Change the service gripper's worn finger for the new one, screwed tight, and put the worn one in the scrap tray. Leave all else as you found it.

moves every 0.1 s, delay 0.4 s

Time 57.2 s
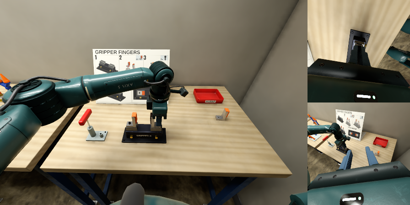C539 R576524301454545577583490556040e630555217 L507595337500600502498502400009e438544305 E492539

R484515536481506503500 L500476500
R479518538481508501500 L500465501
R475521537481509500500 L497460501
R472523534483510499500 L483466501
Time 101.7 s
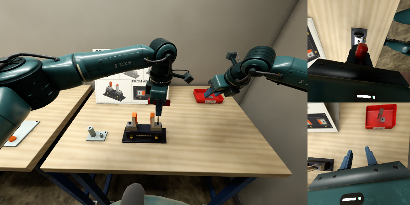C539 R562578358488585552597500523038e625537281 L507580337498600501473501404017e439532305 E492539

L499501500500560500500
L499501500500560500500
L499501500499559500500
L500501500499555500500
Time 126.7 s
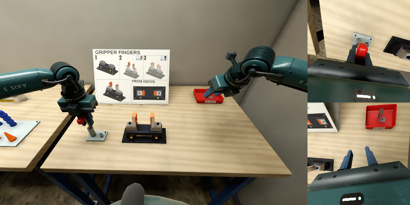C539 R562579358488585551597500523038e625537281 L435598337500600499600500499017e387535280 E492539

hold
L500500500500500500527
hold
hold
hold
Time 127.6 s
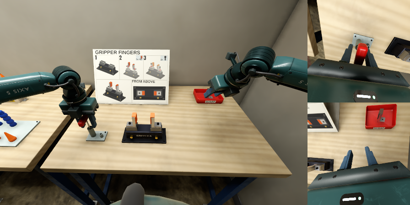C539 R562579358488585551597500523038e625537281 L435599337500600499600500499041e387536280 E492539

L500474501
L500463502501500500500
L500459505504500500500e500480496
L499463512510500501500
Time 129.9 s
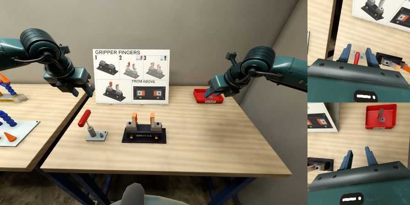C539 R562579358488585552597500523038e625537281 L434570351496591541600504500044e384525275 E492539

hold
hold
hold
hold
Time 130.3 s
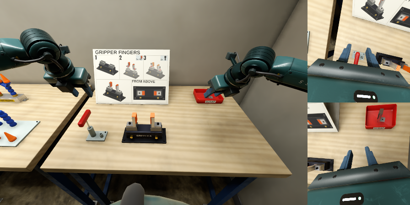C539 R562579358488585551597500523038e625537281 L434570351496591541600504500044e384525275 E492539

hold
hold
hold
hold
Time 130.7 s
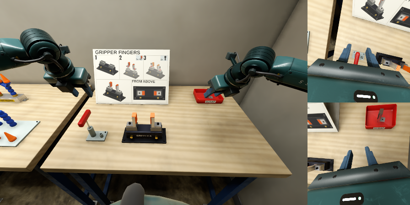C539 R562579358488585551597500523038e625537281 L434570351496591541600504500044e384525275 E492539

done
